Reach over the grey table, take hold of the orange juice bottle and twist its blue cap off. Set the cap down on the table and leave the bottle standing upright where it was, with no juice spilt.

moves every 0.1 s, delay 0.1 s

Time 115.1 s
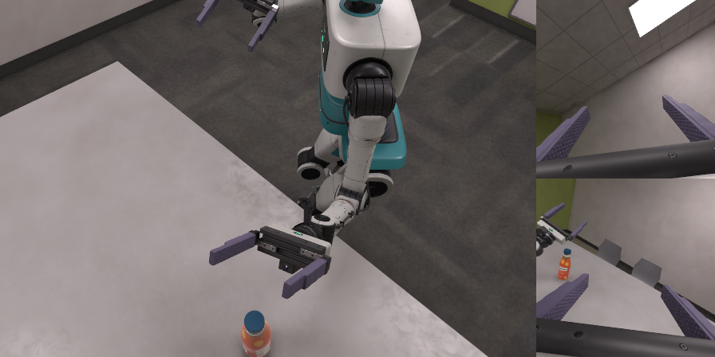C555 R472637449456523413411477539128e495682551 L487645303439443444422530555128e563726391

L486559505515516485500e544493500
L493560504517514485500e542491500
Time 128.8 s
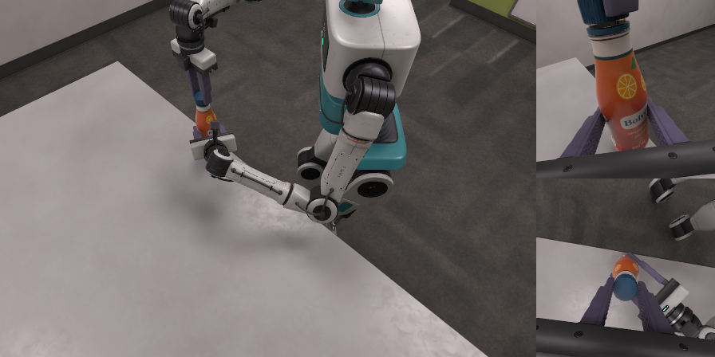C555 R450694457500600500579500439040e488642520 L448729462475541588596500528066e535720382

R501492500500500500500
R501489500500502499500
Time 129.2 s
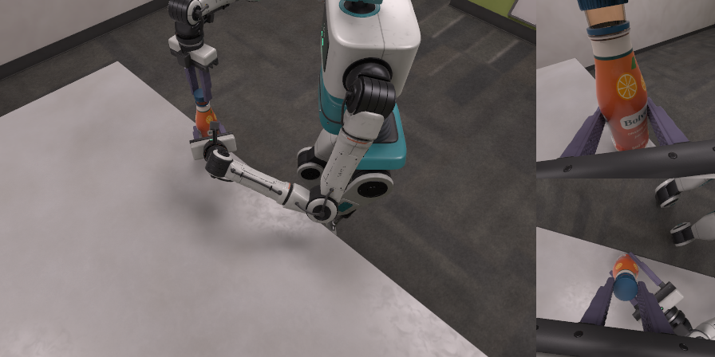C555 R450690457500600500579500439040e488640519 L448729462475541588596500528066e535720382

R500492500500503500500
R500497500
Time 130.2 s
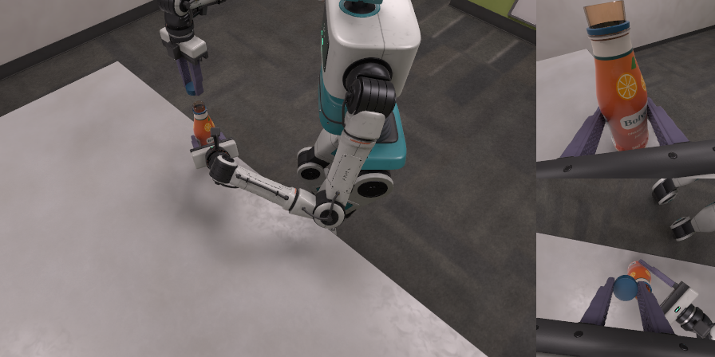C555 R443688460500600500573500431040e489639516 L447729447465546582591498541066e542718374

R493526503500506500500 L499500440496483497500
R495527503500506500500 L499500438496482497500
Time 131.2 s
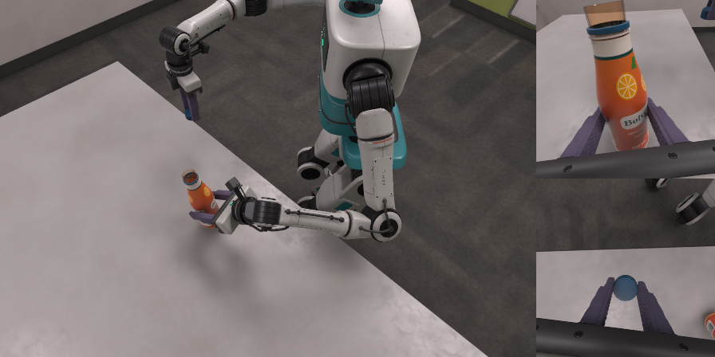C555 R438718462500600500556500417040e487654518 L451730381427557537545499589066e574712364

R500527500499506501500 L515499438499481501500
R500527501500505501500 L517499438499481502500
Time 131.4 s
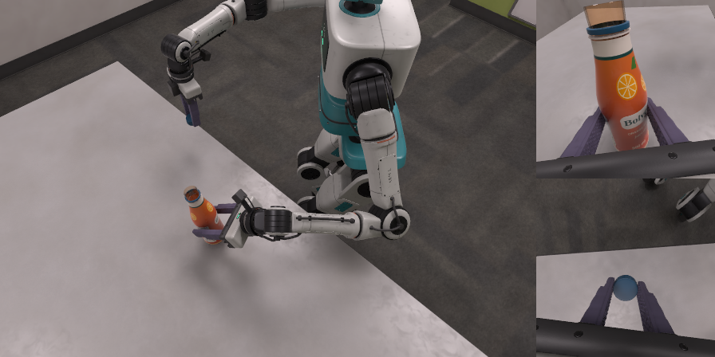C555 R438724461500600500552500415040e487657519 L454730367422557526532500595066e578712366

R500527501500505500500 L520500439499480502500
R500528500500506500500 L522500440499480503500e518502513
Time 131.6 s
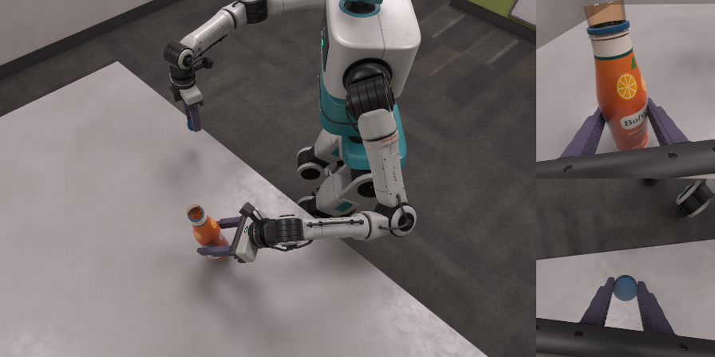C555 R438730462500600500549500413040e488660518 L458730354418556514518501598066e582713369

R500527499500506500500 L523499441499481503500e516501513
R500526500500506500500 L525498441499481504500e512503513
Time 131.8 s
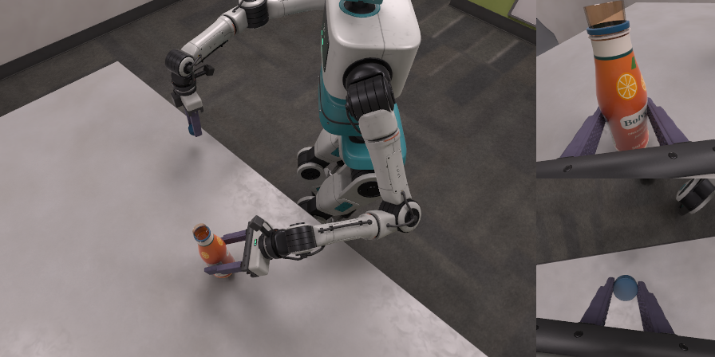C555 R438736462500600500545500411040e488663517 L463730341416554502504502600066e586713372

R500525500500505500500 L527498442499481505500e510504514
R500522500500504501500 L529498444499482505500
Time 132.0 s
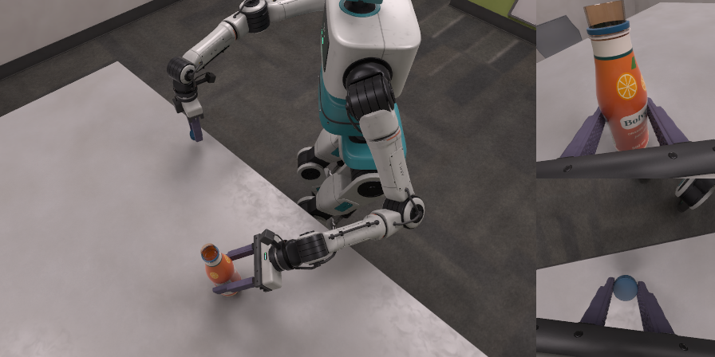C555 R438742462500600500541500409040e489666516 L468730328415552490489502599066e588714375

R500515500500503501500 L529499447499483505500
R500510500 L528500451499483505500
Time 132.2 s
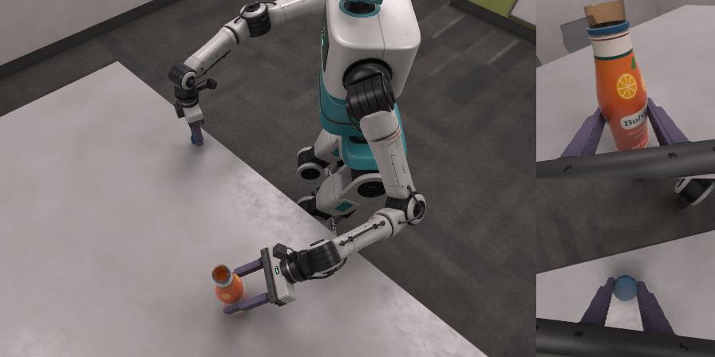C555 R438746461500600500539500408040e490668515 L474729316415548478476502597066e589714377

R500508500500501500500 L526502458499485505500
R500507500 L522503466500488505500
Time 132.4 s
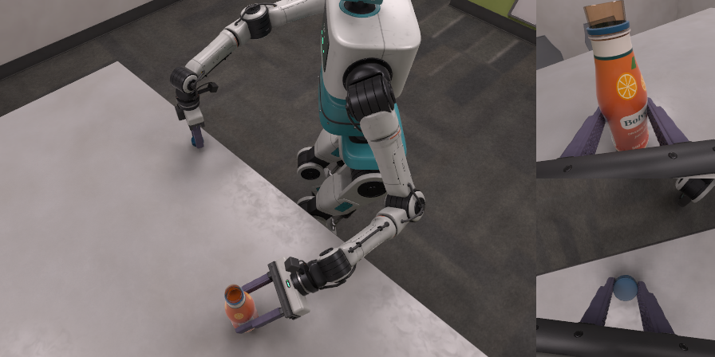C555 R438748461500600500538500407040e490669515 L480730306417545468464501593066e589716380

R500504501 L516504476500492504500
L510505486499495502500e501500503
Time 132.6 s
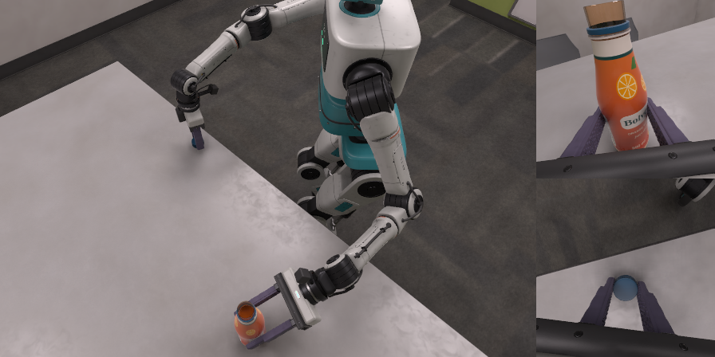C555 R438749461500600501537501407040e490669514 L485731299418542461457500590066e589717381

L504505494
L501505499
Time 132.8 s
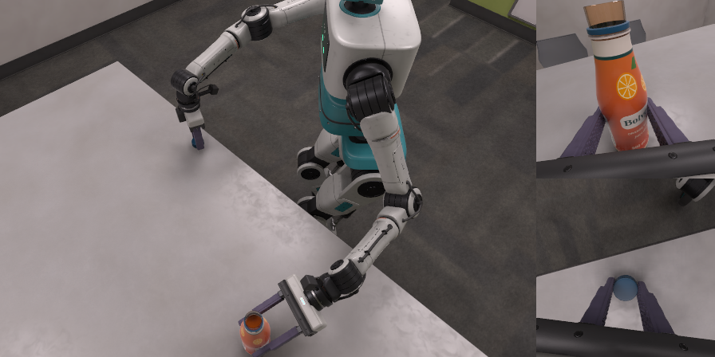C555 R438749461500600500537501407040e490669514 L487733296419541459455500589066e589716382

hold
hold
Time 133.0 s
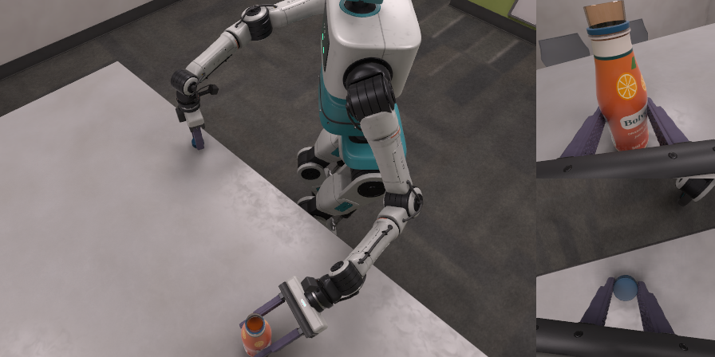C555 R438749461500600500537501407040e490669514 L487733296419541458455500589066e589716382

R500502501499500500537 L500502501500500500540
L500502501500500500540
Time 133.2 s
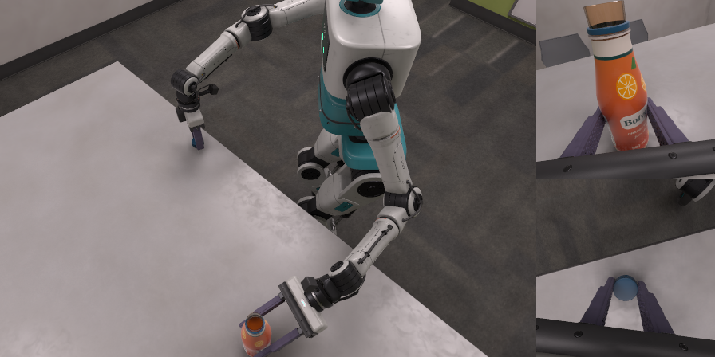C555 R438749461500600500537500407040e490669515 L487733296419541458455500589066e589717382

R500502501500500499500 L500502501501500500540
L500502500501500500540
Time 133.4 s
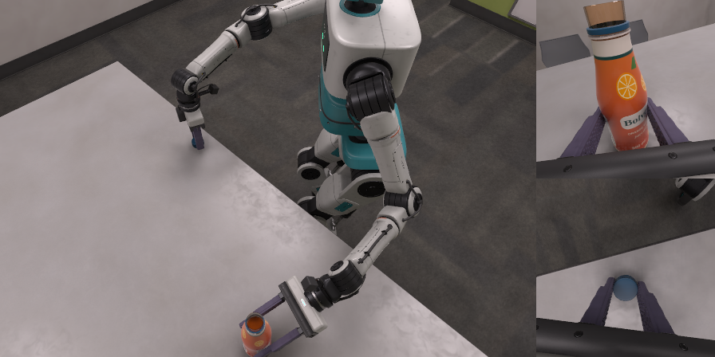C555 R438749462500600500537500407048e490669515 L487733296419540458454500589066e589717382

R500501499500500500500 L500502500501500500540
R500500500 L500500500500500500520
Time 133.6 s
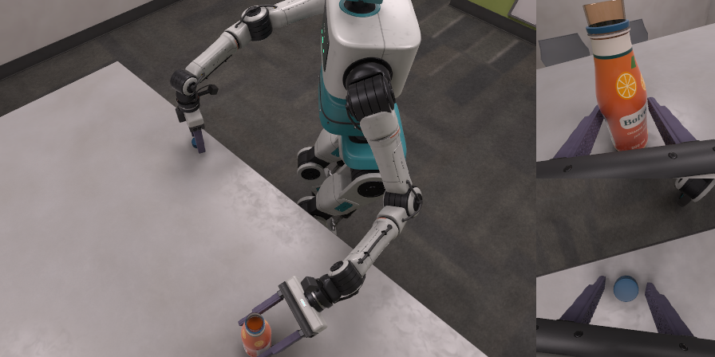C555 R438750462500600500537500407077e490670514 L487734296419541458454500589099e589717382

hold
hold
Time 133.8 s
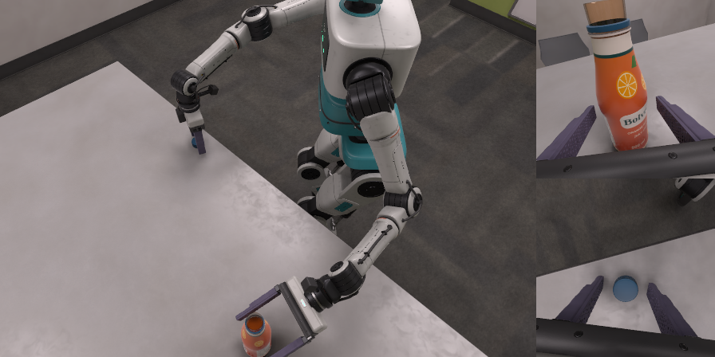C555 R438750462500600500537500407077e490670515 L487734296419541458454500589107e589717382

R500498500 L501499501500500500520
R500493500499500502500 L506497503
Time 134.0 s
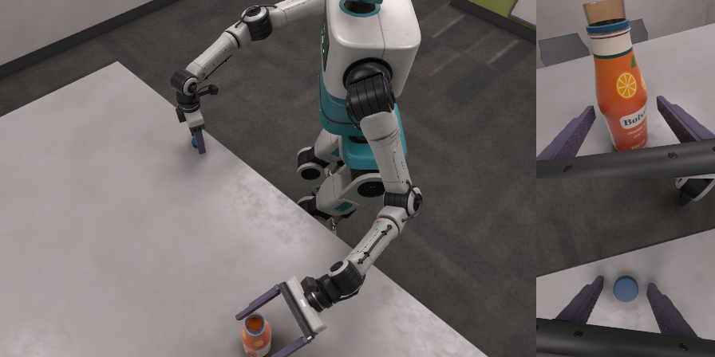C555 R438750462500600500537500407077e490669515 L487734296419541458455500589119e589717382

R499486500498500504500 L513493507
R498477501497500506500 L523487512
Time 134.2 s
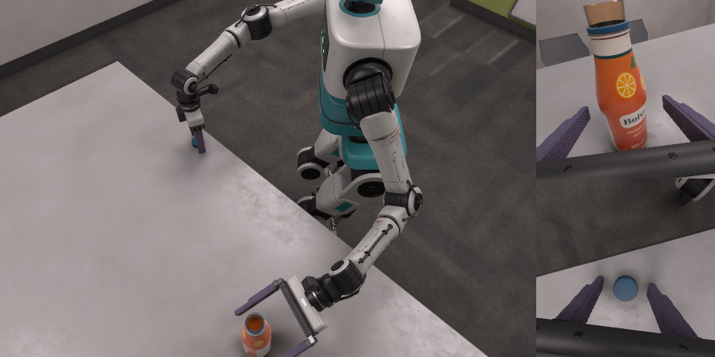C555 R438748462498600499537500407077e489668519 L488733297419541459455500589128e591716384

R499468501495500508500 L531482515
R500463504494500509500 L535477518
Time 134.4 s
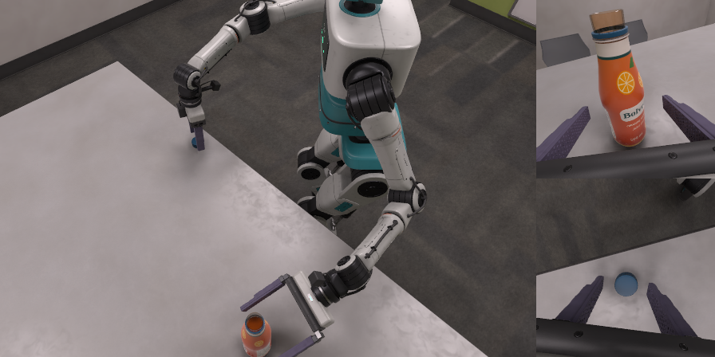C555 R438742462493600496537499407077e488665526 L494730300419541458454500589128e597715387

R501462508494500509500 L534474518
R502463511495500509500 L531475517
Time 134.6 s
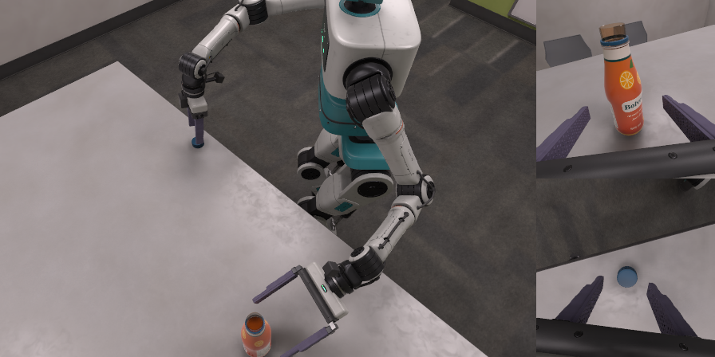C555 R438734463485599492537498407077e487662535 L502724304419541458454500589128e603712392

R503466513495500509500 L526476514
R504474512496500507500 L519481510
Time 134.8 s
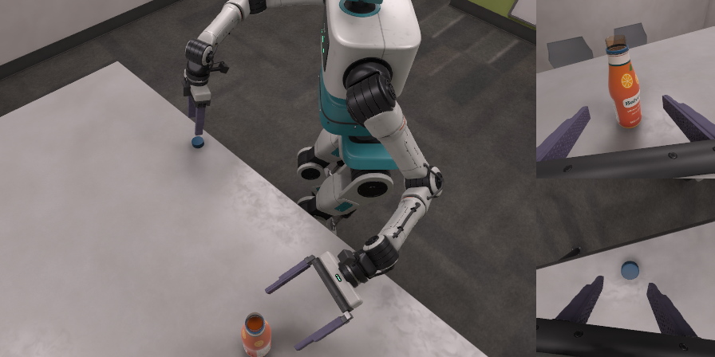C555 R438726466478597488537497407077e487659543 L509719308419541458454500589128e607709395

R503483510497500505500 L511488506
R502492505 L505495502
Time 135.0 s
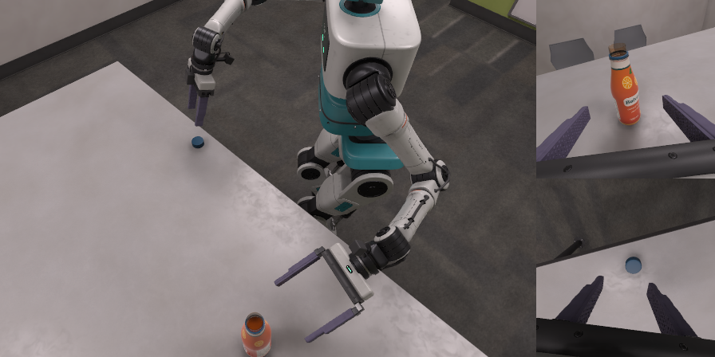C555 R439721468473595485537496407077e488657548 L512715310419541458454500589128e609708397

Le504497499
R500500501500500500500
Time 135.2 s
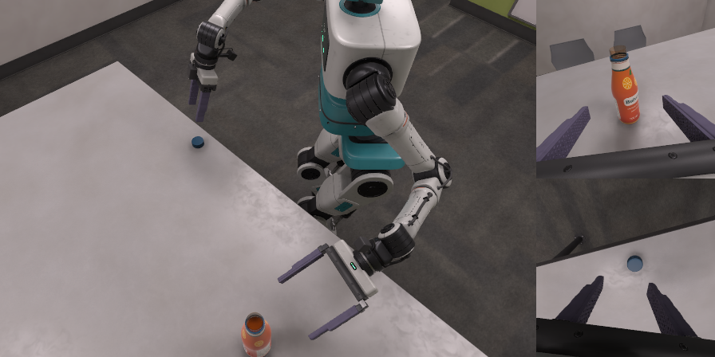C555 R440719469471595484537496407077e488657549 L513714310419541458454500589128e610707397

hold
L500499500
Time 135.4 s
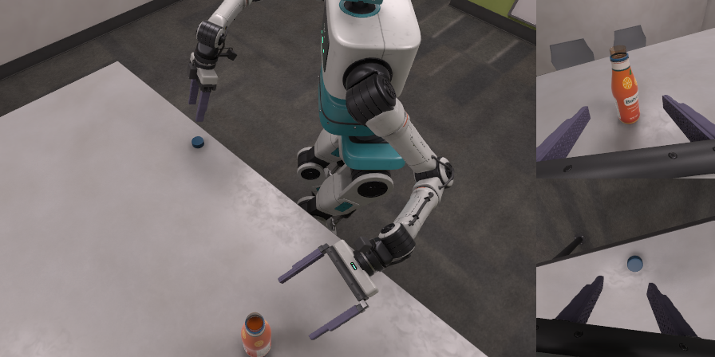C555 R440719469471594484537496407077e489657549 L513714310419541458455500589128e610707397

hold
hold
